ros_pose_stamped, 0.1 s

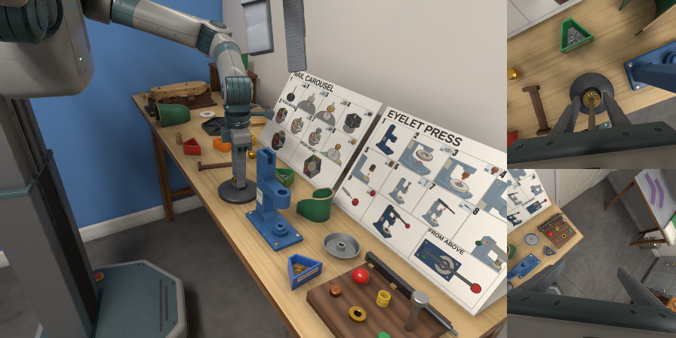R 457 -557 491, 0 -42 -91, -57 -74 34, 128. L 489 -130 54, 0 0 -100, 0 -100 0, 55. Base. Camera 331 -933 574, 21 83 -52, 97 -24 1
right_pose: {position: {x: 0.4574, y: -0.5572, z: 0.4913}, orientation: {x: 0.931, y: -0.293, z: 0.065, w: 0.205}}
right_gripper: {position: 0.1280}
left_pose: {position: {x: 0.4892, y: -0.1302, z: 0.0537}, orientation: {x: -1.000, y: 0.000, z: -0.001, w: 0.002}}
left_gripper: {position: 0.0549}
base: {forward: 0.0000, left: 0.0000, turn_left: 0.000}

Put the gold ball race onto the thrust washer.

right_pose: {position: {x: 0.4575, y: -0.5570, z: 0.4913}, orientation: {x: 0.931, y: -0.293, z: 0.065, w: 0.206}}
left_pose: {position: {x: 0.4893, y: -0.1302, z: 0.0533}, orientation: {x: -1.000, y: 0.000, z: -0.001, w: 0.002}}
left_gripper: {position: 0.0518}
base: {forward: 0.0000, left: -0.0001, turn_left: 0.000}
